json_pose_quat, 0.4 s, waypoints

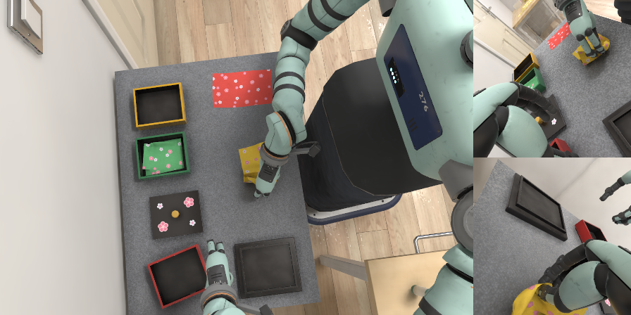R 360 68 35, 3 3 -100, 62 78 4, 0, tips 13 36 103, 18 46 105, 3 44 104. L 497 217 120, 0 0 -100, -4 100 0, 52, tips 12 -7 104, 18 -72 105, 3 -72 105. Base. Camera 440 169 918, -3 -21 -98, -97 23 -2
{"right": {"position": [0.360, 0.068, 0.035], "rotation": [0.008, 0.329, 0.944, 0.020], "gripper": 0.000, "thumb": [0.013, 0.036, 0.103], "index": [0.018, 0.046, 0.105], "middle": [0.003, 0.044, 0.104]}, "left": {"position": [0.497, 0.217, 0.120], "rotation": [0.000, -0.021, 1.000, 0.001], "gripper": 0.052, "thumb": [0.012, -0.007, 0.104], "index": [0.018, -0.072, 0.105], "middle": [0.003, -0.072, 0.105]}, "base": [0.000, 0.000, 0.000]}

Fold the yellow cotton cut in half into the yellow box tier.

{"right": {"position": [0.350, 0.089, 0.023], "rotation": [0.000, 0.330, 0.944, 0.003], "thumb": [0.014, 0.044, 0.100], "index": [0.017, 0.038, 0.102], "middle": [0.003, 0.045, 0.103]}, "left": {"position": [0.498, 0.216, 0.121], "index": [0.018, -0.071, 0.105], "middle": [0.003, -0.071, 0.105]}, "base": [0.000, 0.001, -0.001]}
